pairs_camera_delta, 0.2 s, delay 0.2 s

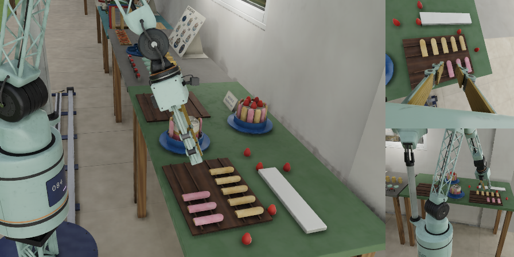R 6 73 1112, 34 90 27, -3 29 -96, 42. Base. Camera 743, 7 -88 -47

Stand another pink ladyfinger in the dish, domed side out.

position x=+10 y=+10 z=-1 rotation rx=-4.5 ry=-8.9 rz=+9.4 | base forward=+0 left=+0 turn_left=+0.0
